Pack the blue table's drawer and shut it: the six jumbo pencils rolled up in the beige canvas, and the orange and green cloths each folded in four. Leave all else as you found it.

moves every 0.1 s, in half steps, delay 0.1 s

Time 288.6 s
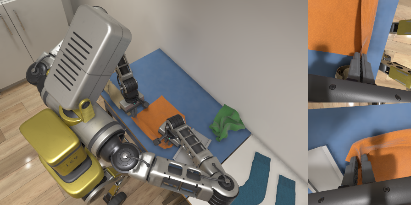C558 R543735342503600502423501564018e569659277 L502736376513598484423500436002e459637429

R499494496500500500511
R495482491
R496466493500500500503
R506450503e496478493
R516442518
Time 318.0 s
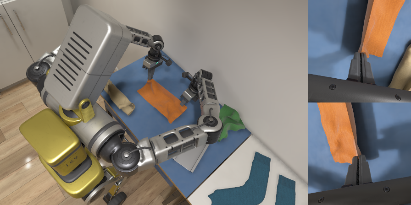C558 R563729393475597492566523572002e566660328 L521729432493597475434477428001e456654435

R518534519499500501500 L516536521
R516532518499500501500 L516532518499500501500
R512524513497500500500 L512524513
R508516509 L507516507
L503506503
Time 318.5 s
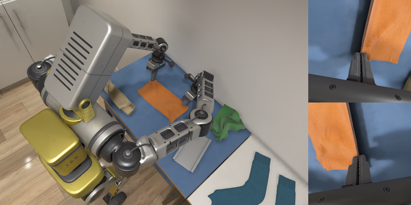C558 R568738398474596489565526571002e561668338 L525738437492596473435474429001e465665429

hold
L500500500
hold
R500500500500500500506 L500500500500500500510
R503500500 L501500501500500500506
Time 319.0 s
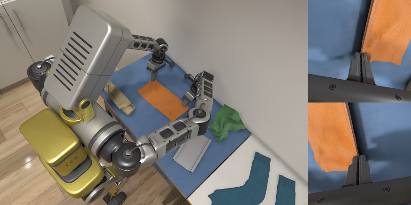C558 R568739398474596489565526571006e560668338 L526739437492596473435475429001e465665429

R504500502500500500512 L501500501500500500516
R503500506503500497500 L501500501
R505498509506500495500 L504500504500500500518
R514494512513500488500 L509498510507500493500
R519492518521500481505 L513494515516500485500
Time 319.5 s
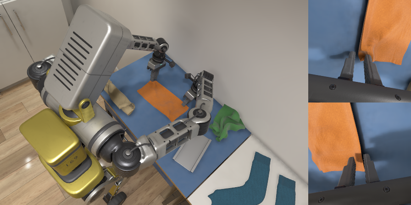C558 R570738400479598494566519572018e562666336 L527739439494597475434477428019e465665429

R515488516524496478500 L513490518521500481500
R511480509521492481504 L515490516521498481505
R502470490512482489500 L508482515515494487500e478464515
R490460474505472493503 L497472511510488493504
R480460469500466494500e511462468 L487462506507482499500
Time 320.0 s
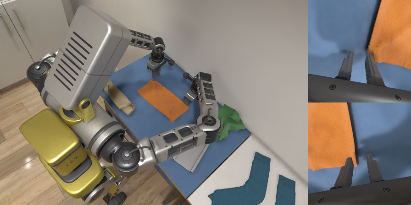C558 R572733401492599507560499580030e566661328 L529735443507599490435497424028e459658434

R474468472499466496500e507466478 L479456503503478503500
R471478480497466497500e503482486 L479464503501476504500
R470488484497466497500 L482478501501474504500
R468492489500466497500 L486486499501472504500
R464494490500466497500 L489488499500472503503
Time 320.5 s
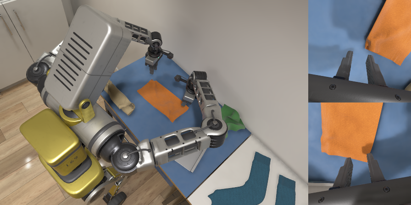C558 R563726394494600505527497596030e568654321 L524726443506600496456499410028e453647436

R464496493499468499500 L489490499500472503500
R464496493499468499503 L489492499500474503500
R462496491499466499500 L489492499500474503500
R464494490500466497500 L489492499501472504500
R464494490500466497500 L487492501503472503500
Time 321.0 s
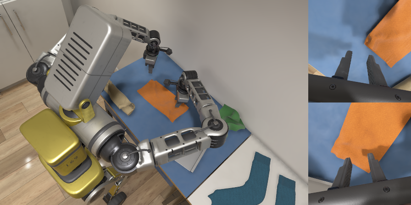C558 R553724392496600503495497600033e568653321 L521723443504600497482498402031e451643436

R464496490499466499500 L487494498501474501500e487496506
R462496491499466499500 L486492499500472503500
R464496493499468496500 L486492499500472503503
R464496490499468496500 L489492499500474503500
R464496490499466499500 L489494499501474504500
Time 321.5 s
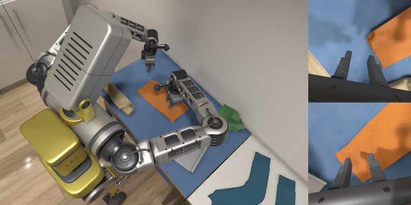C558 R543723389499600501463499593033e568651323 L517721443502600499508499400034e449641437

R465496491499466499500 L486492499501472504500e491494502
R465496491500468497500 L487492498501474501500e485500508
R472496493500474497500 L492494500501480501500e491502505
R480496496500482500500 L494496500500486503500
hold
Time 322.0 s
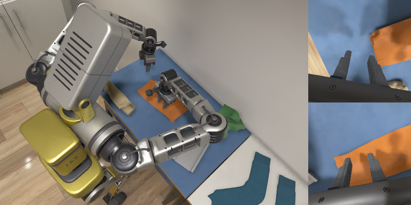C558 R535722387500600500440500580033e567650325 L514720443500600500529500404034e447640438

R497500500 L499500501500498500500
L500500500
hold
R500502500 L503500497500498500500
R498508504500498500500 L520504492500486500500
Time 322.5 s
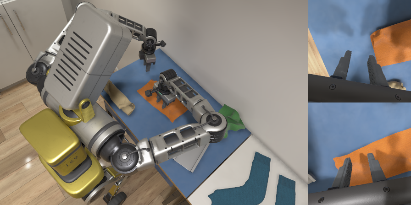C558 R534722387500600500439500579033e567650325 L514720443500600500530500405034e447640438

R497514511500494500500 L539510483500474500500
R497516514500492500500 L548514481500470500500
R495516513500494500500 L548514481500470500500
R494516511500494500500 L546512479500470500500
R495516513500494500503 L546512479501470499500
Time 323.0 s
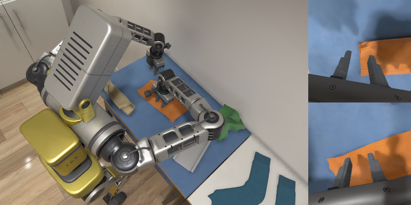C558 R533726390500600500435500576033e565653328 L526723438499600500555500417034e459644432

R497516514500494500500 L546514477501470499500
R495516513500494500500 L544518471500474500500
R495516513500492500500 L544522462500484500500
R495516513500492500500 L544524457500492500500
R495516513501494499500 L543526452500494500500
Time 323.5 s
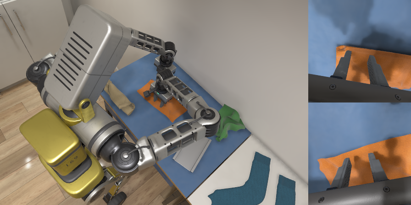C558 R532730394500600500430500572036e564655332 L538727430499600500570500429034e468649425

R495516513501494499500 L542528451500496497500
R495516513500494500500 L541528449500496497500
R495516513500494500500 L539528454500494500500
R498520507 L524528473
R499524501 L506526492
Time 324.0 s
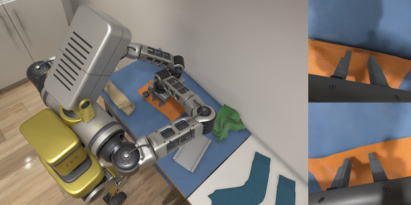C558 R531736397500600500426500568036e562659336 L549736417500600500574500433034e480661411

R500524500e497506506 L500524500e496522501
R500520500 L500522500e499524501
R500516500 L501516501e499518499
R500514500 L500512500e500514500
R500510500 L500510500
